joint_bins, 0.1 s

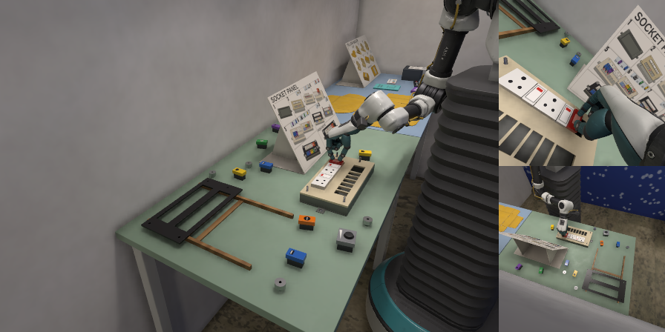R joints -14 9 111 -27 -85 74, 309 -370 72, 1 0 -100, 32 -95 0, 1, tips 15 35 124, 16 59 126, 6 43 74, -10 40 66, -21 39 59. Torso joints 440. Base. Camera 1172 196 599, -56 -67 -48, -75 66 -4

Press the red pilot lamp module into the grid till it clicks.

128 128 127 128 129 128 9 128 128 128 128 128 128 128 128 128 128 128 128 128 128 128 128 128 128 128
